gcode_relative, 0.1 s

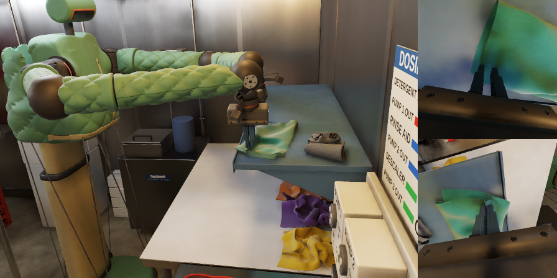R 928 -405 1279, -1 18 -98, -100 -7 0, 2. L 938 -163 1272, 21 0 -98, 0 -100 0, 14. Base. Camera 1104 -1337 1646, -29 89 -34, 96 28 -8

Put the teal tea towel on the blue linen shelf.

T1 G91 G1 X0.0 Y0.0 Z0.0 A0.0 B0.0 C0.0 S0.0
T2 G91 G1 X-0.7 Y-0.6 Z4.7 A0.0 B0.0 C0.0 S20.0
